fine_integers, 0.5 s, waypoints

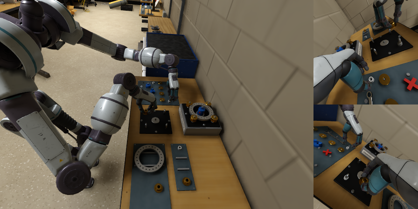R 569 -41 910, -1 0 -100, 99 13 -1, 17, tips 22 38 153, 33 76 154, 9 76 154. L 750 159 864, 0 -1 -100, -26 97 -1, 39, tips 21 -29 153, 34 -87 155, 9 -88 155. Base. Camera 548 -707 1554, 9 74 -66, 100 -5 8
56888,-4078,91037,-20686,-23512,61,1720,2172,3847,15270,3339,7630,15450,924,7584,15394,75026,15863,86402,-4121,31120,-95,3858,2107,-2856,15295,3362,-8734,15469,926,-8775,15495,0,0,0

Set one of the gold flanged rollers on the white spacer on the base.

57134,2624,89047,-20663,-23538,31,226,2266,4866,14984,3289,7115,15287,901,7166,15225,74923,15867,86355,-4119,31110,-108,3831,2092,-2848,15293,3361,-8752,15473,924,-8793,15502,0,5,-2
